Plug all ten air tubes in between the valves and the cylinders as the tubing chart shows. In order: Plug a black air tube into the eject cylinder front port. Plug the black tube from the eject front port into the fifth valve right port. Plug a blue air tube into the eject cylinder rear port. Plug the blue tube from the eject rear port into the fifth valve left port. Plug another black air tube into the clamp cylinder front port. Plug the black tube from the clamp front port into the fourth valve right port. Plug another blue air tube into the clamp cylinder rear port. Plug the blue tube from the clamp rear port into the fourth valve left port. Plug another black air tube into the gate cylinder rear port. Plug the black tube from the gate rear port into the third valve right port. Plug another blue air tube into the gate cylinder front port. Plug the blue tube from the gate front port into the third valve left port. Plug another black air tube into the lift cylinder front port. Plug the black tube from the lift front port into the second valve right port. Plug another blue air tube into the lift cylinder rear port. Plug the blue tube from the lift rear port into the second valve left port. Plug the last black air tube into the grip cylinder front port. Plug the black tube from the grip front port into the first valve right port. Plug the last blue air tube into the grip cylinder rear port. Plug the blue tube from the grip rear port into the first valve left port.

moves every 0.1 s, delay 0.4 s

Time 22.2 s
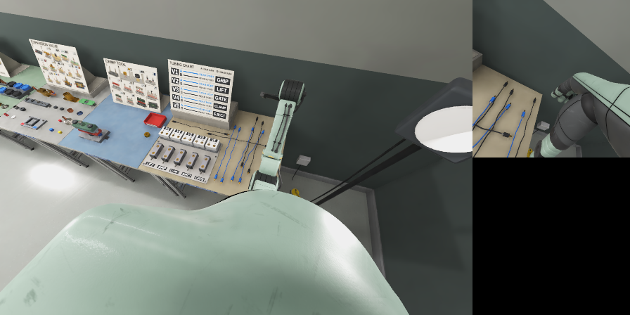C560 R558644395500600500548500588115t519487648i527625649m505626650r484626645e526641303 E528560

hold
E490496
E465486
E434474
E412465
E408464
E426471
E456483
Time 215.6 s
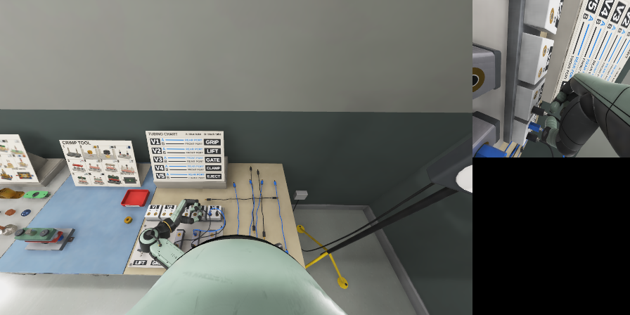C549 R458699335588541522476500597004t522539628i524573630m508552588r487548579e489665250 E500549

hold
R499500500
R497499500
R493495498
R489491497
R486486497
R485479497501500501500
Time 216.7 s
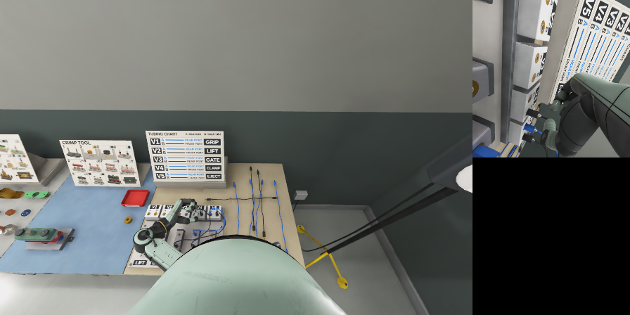C549 R453695334588542522476500597009t522536629i523577631m508552589r487549580e486664251 E500549

R508484504506503515500
R514490508505505515500
R519496512505507514500
R524499515505509513500
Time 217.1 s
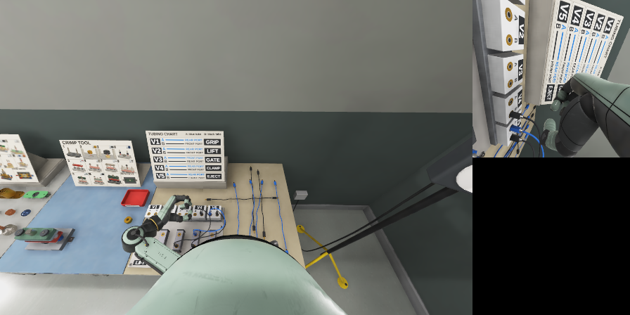C549 R448684333584549523477494597009t522536629i523577631m508552589r487549580e485664251 E500549

R527501517504510513500
R528503517504511513500
R528503517505512512500
R528503517506512512500
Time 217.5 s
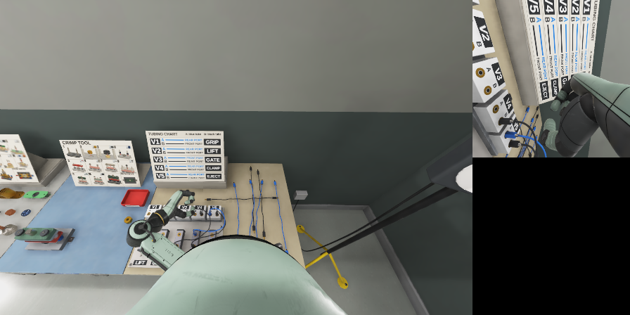C549 R453680336572566522487481597009t522536629i523577631m508552589r487549580e490665250 E500549

R527503517506511512500
R527503516506511511500
R528503516506512511500
R528503517506512511500
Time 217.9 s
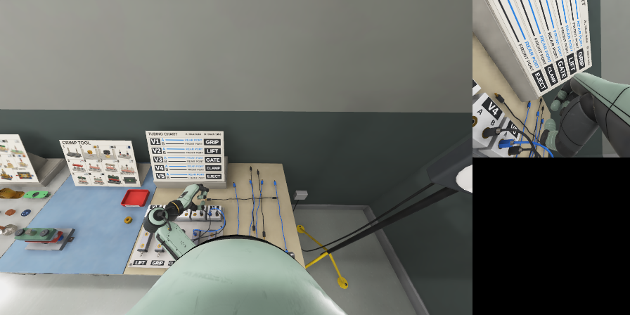C549 R465681343561578515509475596009t522536629i523577631m508552589r487549580e493665250 E500549

R527502517506512511500
R527502517506513511500
R527503517507513510500
R527503517507512510500
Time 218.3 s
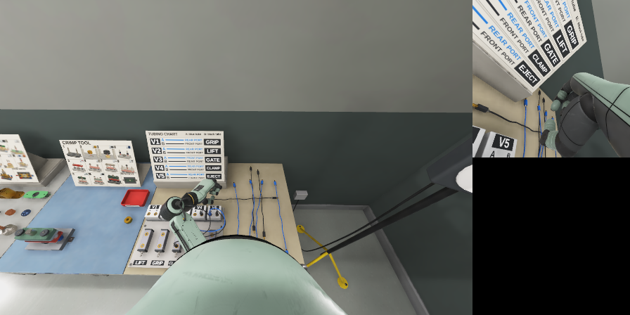C549 R477683351548587512531470590009t522536629i523577631m508552589r487549580e495665250 E500549

R528503517507512510500
R528503517507513510500
R527503518508513510500
R528503518508512509500
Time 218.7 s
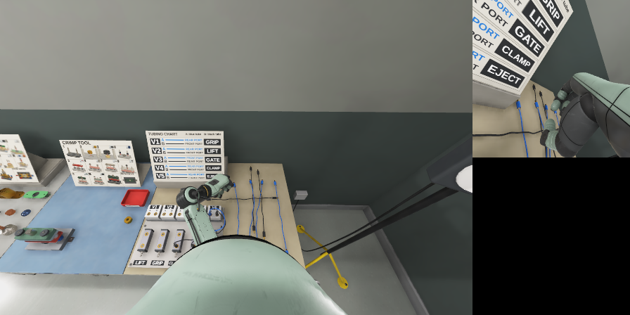C549 R489685358534593512553470579009t522536629i523577631m508552589r487549580e496665252 E500549

R528502517507512509500
R528502517507513510500
R528503518508513510500
R528504518508512509500
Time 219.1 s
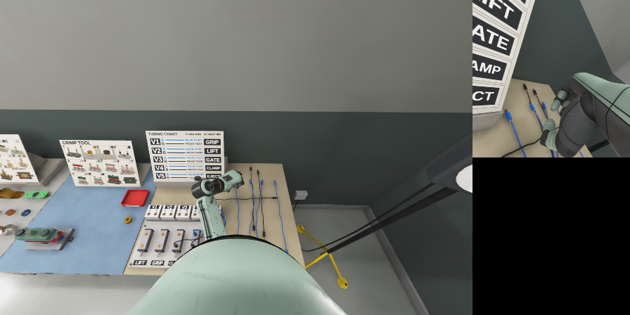C549 R501686366522596517572473564009t522536629i523577631m508552589r487549580e496665256 E500549

R528505517508512509500
R527507516507513510500
R523512513506512510500
R516521510505510509500
